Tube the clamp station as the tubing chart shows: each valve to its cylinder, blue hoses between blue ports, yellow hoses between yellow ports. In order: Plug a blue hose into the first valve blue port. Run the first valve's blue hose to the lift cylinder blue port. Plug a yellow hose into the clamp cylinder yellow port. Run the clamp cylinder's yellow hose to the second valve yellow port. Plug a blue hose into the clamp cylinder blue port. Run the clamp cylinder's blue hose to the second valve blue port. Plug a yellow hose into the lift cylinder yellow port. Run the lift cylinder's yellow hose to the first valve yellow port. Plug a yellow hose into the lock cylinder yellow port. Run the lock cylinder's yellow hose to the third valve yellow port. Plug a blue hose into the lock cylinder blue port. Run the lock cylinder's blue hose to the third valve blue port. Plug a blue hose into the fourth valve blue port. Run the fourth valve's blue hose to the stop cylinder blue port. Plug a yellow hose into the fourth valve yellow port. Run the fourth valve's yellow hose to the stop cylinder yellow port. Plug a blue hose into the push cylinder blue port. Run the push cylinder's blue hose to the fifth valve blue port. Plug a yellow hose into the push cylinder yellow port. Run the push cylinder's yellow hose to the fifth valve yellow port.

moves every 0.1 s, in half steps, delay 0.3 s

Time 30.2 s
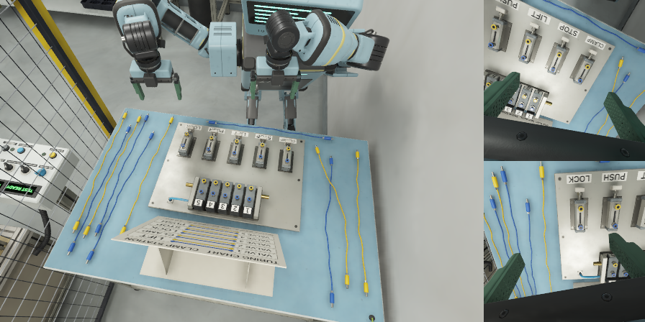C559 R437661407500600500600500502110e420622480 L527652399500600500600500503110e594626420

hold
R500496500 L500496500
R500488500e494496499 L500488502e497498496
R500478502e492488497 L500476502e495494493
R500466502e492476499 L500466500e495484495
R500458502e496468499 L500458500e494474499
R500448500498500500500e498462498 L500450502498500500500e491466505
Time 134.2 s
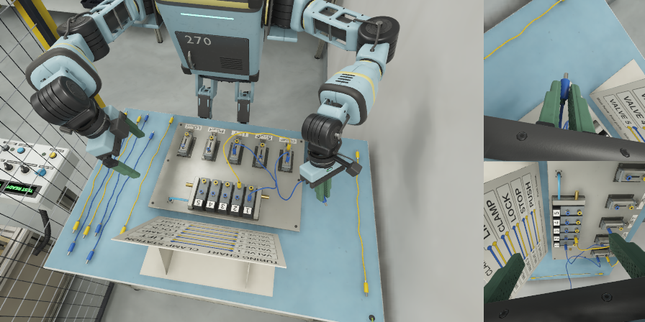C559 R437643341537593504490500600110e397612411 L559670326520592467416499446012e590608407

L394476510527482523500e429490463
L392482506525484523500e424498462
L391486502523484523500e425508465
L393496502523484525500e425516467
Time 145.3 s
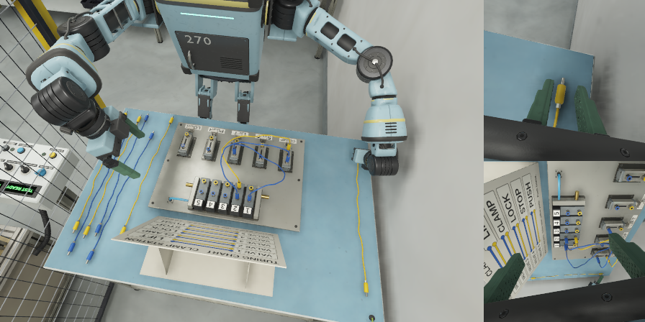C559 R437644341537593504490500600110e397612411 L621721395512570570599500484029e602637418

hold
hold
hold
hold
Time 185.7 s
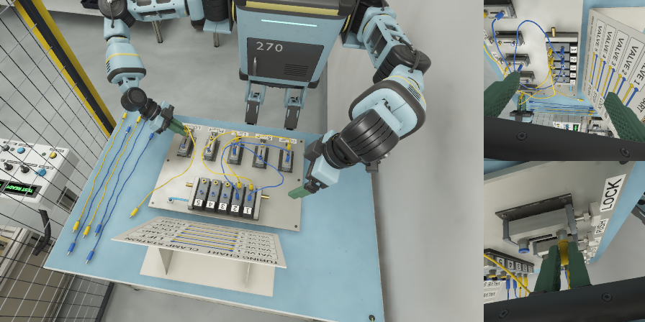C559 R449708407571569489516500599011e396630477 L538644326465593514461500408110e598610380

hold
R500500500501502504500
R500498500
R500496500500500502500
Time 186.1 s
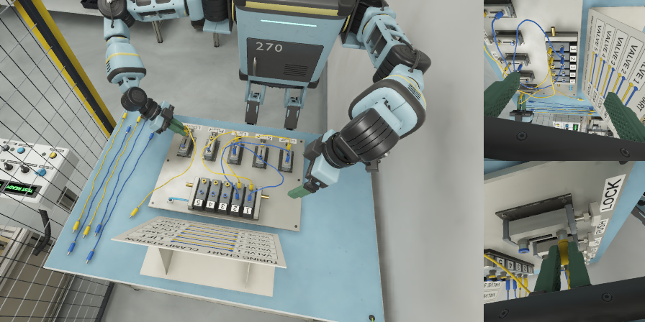C559 R449708407571570489515500599011e396630478 L538643326465593514461499408110e598609380

hold
hold
R500500500
hold
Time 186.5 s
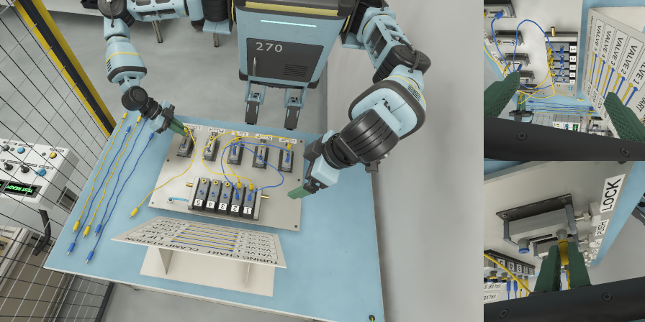C559 R449708407569571489516500599011e396630478 L538643326465593514461499408110e598610380

hold
hold
R500500500500500500517
hold
hold
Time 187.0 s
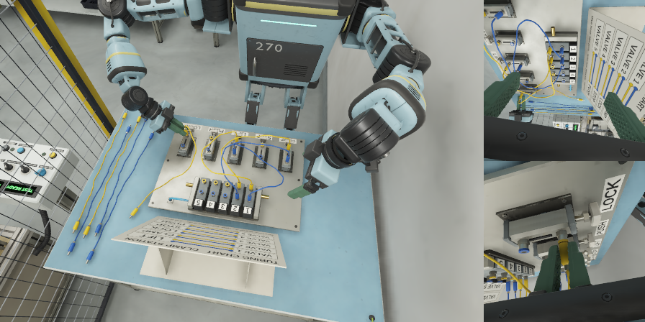C559 R449708407569571489516500599011e396630478 L538643326465593514461499408110e598609380

hold
R496494503
R486478504
R478458503
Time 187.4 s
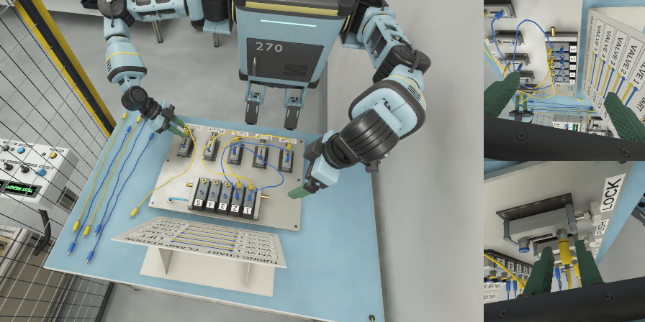C559 R449708407569571489516500599028e396630478 L538643326465593514461499408110e598610380

R474438501501496506500
R476426503502490512500
R482428502503484520500
R488436500503482526500
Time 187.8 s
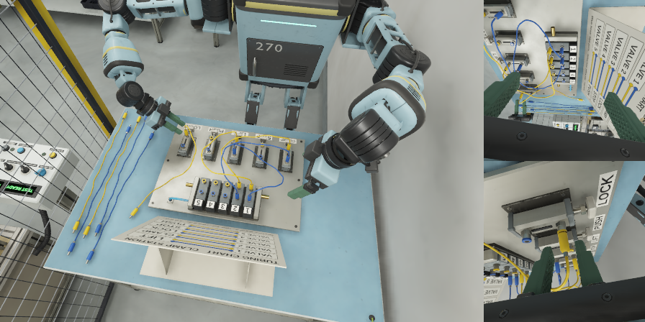C559 R446702408569572489516500599028e396629481 L538643326465593514461499408110e598610380

R493440495502480530500
R492444487500478532500
R489452475500478532500
R487464463498478531500
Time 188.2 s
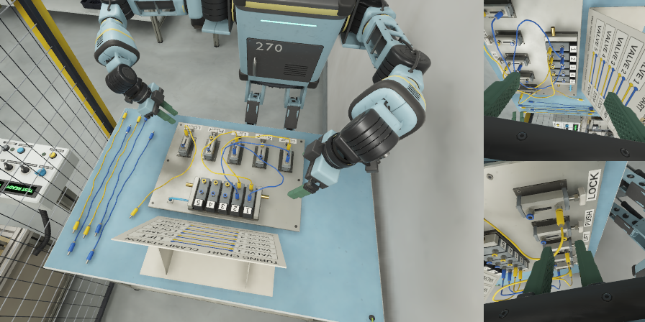C559 R442687408557582497505500600028e396626484 L538643326465593514461499408110e598610380

R484482454498478531500
R483496448496478531500e509482432
R483506446494478529500
R483512446492478529500
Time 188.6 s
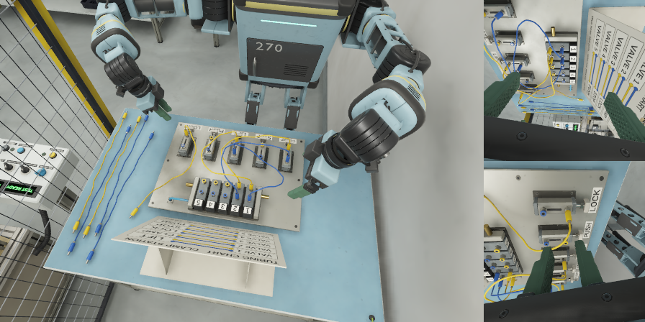C559 R439678403536593504488500599028e396624475 L538643326465593514461499408110e598610380

R485516448492478531500
R485518446490480532500
R483520446488480530500
R483520446488478528500
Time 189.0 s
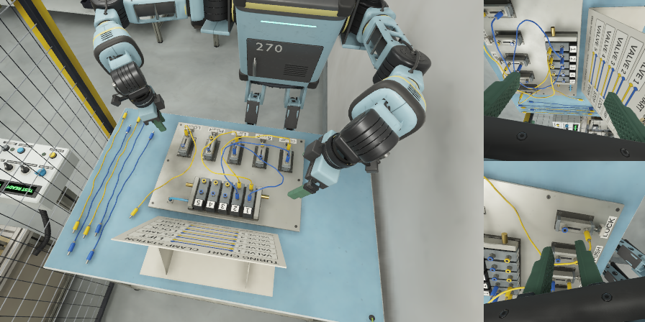C559 R435679391514599504472500596028e398621462 L538643326465593514461499408110e598610380

R483520448488478528500
R481520448486478528510e516496466
R481520448484478528500e516496468
R481518446481478527500
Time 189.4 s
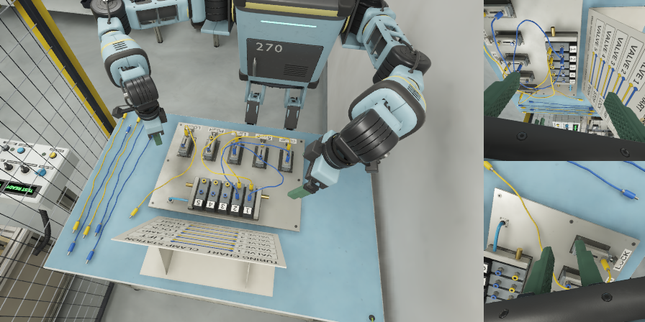C559 R432683379492600497458500591028e402620451 L538643326465593514461499408110e598610380

R481522448483478524500
R481522448481480525500
R479522448479480525500
R479524448479478523500
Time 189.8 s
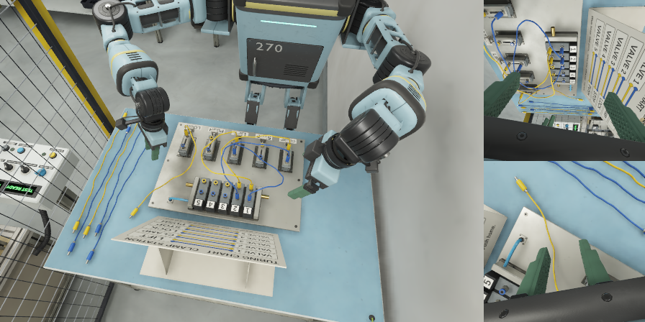C559 R428688368474595482444500583038e405620444 L538643326465593514461499408110e598610380

R477526449479478523500
R475528451477478521500
R475532451477478521500
R474536453474478520500e505522493
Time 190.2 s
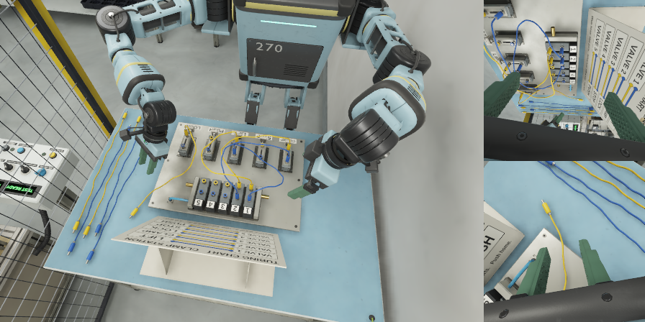C559 R423692356462585464431500573038e407623440 L538643326465593514461499408110e598610380

R472540457474478520500
R470542459474480518500
R471550461476482515500
R473548463479484511500
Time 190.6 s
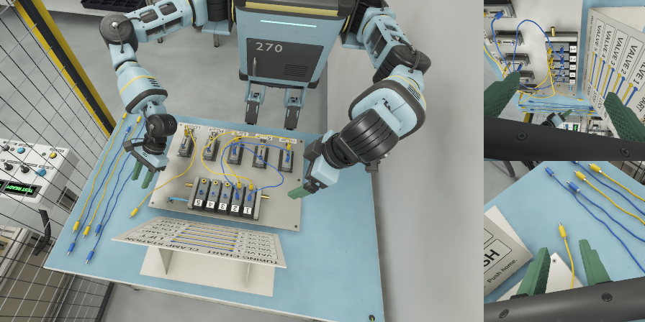C559 R418700346457571444421500561038e408628438 L538643326465593514461499408110e598610380

R478540473487490506500
R484528482494494503500
hold
R496502499498500500500
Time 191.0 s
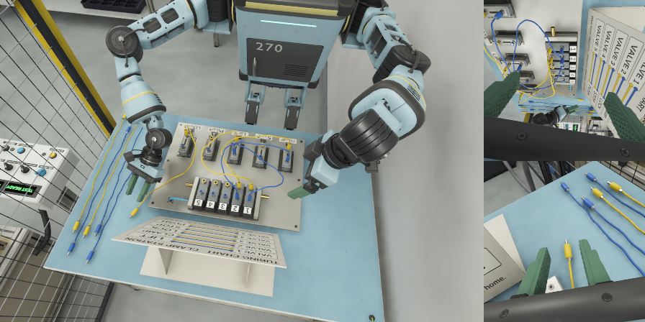C559 R412709338458556429414500551038e410636437 L538643326465593514461499408110e598610380

R498500500
hold
R499506496500502500490
R497516490
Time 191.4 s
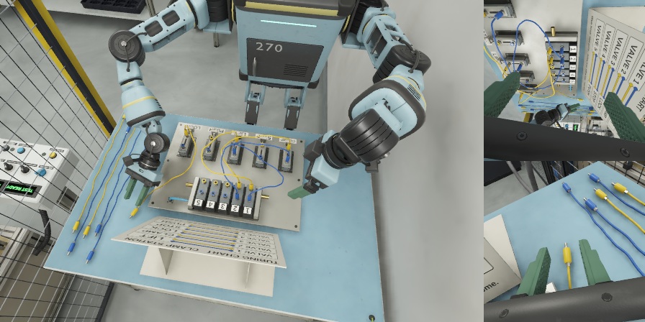C559 R410712336459555427413500549038e411639436 L538643326465593514461499408110e598610380

R494530485500504500500
R493544479500504500500
R493550481500504500500
R496544488
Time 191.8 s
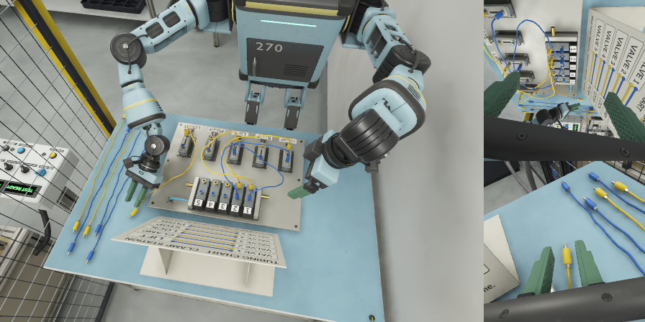C559 R410714335458554428414500550028e412640435 L538643326465593514461499408110e598610380

R497532496
R500520500
R500510500
hold
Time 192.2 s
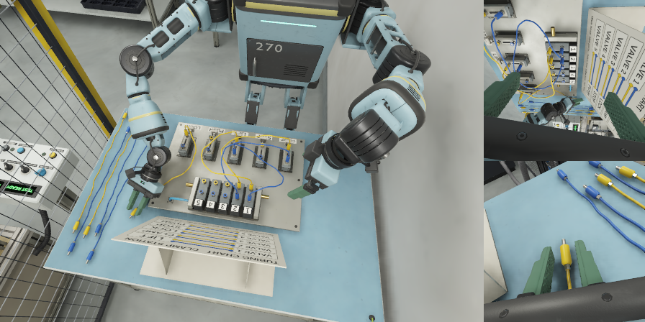C559 R409724331456555429415500552028e417647430 L538643326465593514461499408110e598610380

hold
hold
hold
R500510500502500500472
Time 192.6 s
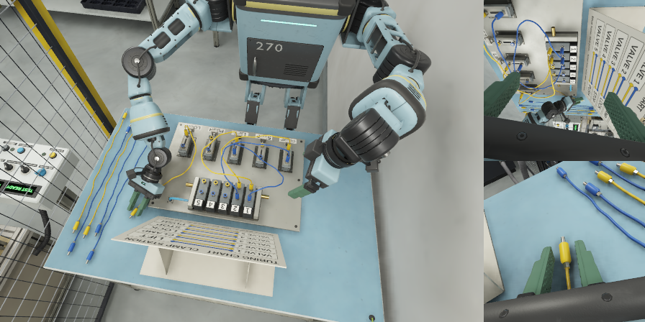C559 R408725331456554428415500553028e418648430 L538643326465593514461499408110e598610380

hold
hold
hold
hold
hold
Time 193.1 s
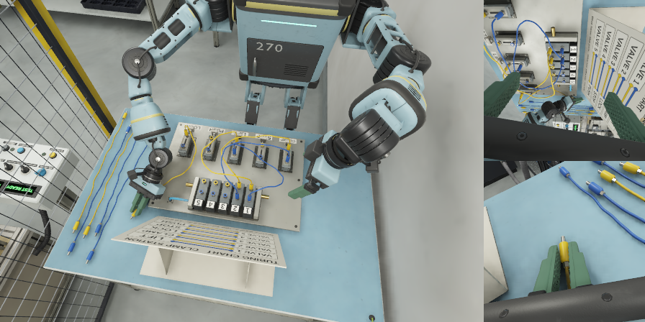C559 R409725331456554428415500552012e419648430 L538643326465593514461499408110e598610380

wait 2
R491502505
R491492505
R497470504504502497500
R504442503505504495500
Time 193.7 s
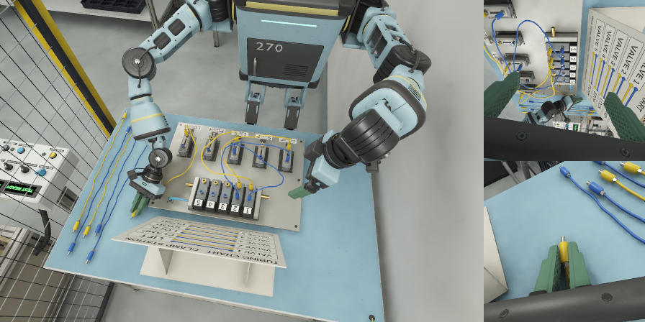C559 R410725331456554428415501552011e419648430 L538643326465593514461499408110e598610380

R511422507513510492500e482436500
R520416514519514487500e486426498
R531410520524516485500
R538410529526516482500
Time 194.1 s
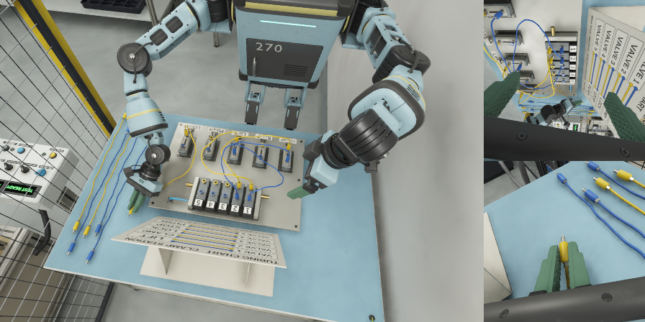C559 R409718332456556430416500554011e416643431 L537643326465593514461499408110e598610380

R543410535528516480500
R545410536527518478500
R549408536525518479500
R551410536525518477500
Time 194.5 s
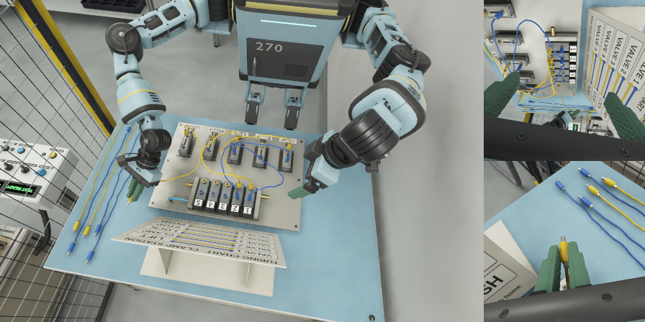C559 R415700336456571445422500562011e413628431 L538643326465593514461499408110e598610380

R555412535525518477500e511452492
R561416532525518475500e518454485
R574426525523518475500e525462479
R585436517523518473500e534470467
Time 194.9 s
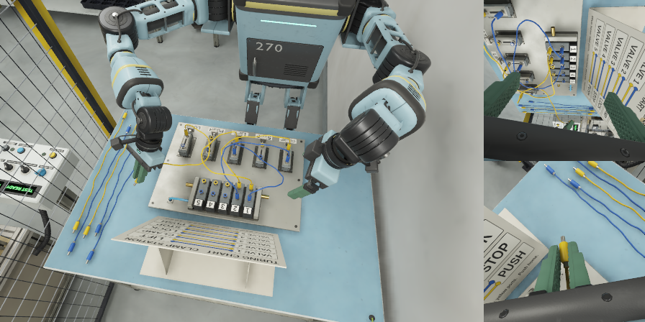C559 R425680344463586464430500571011e413618432 L538643326465593514461499408110e598610380

R596454508523518473500e543482458
R601464499521520473500e550488453
R606476492518520471500e554494453
R606486490518518471500e556504452
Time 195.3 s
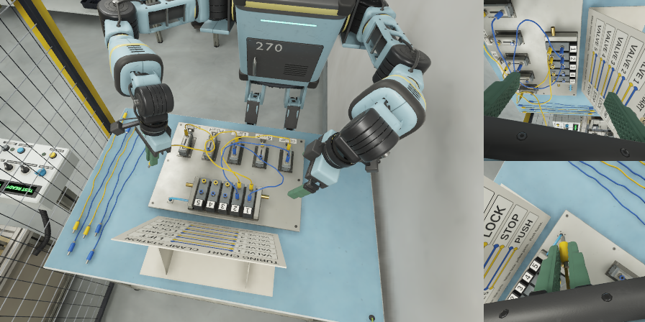C559 R440664349477596483440500580011e418610427 L538643326465593514461499408110e598610380

R605494488516518470500e555510455
R601504487514518470500e551516459
R591526484514518470500e544528466
R581548483514518468500e535542473
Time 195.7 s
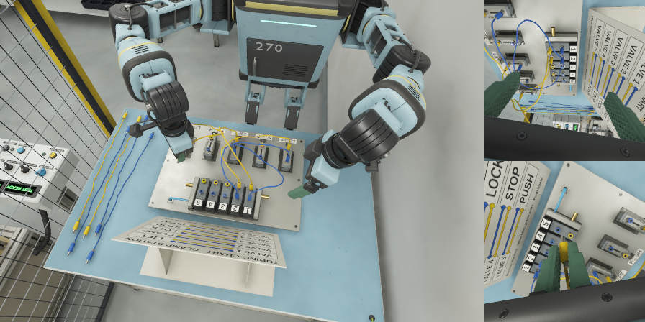C559 R462658348497600499451499587011e429608417 L538643326465593514461499408110e598610380

R558574484512518468500
R539590487510518468500
R521604491508518469500
R510604497506516471500
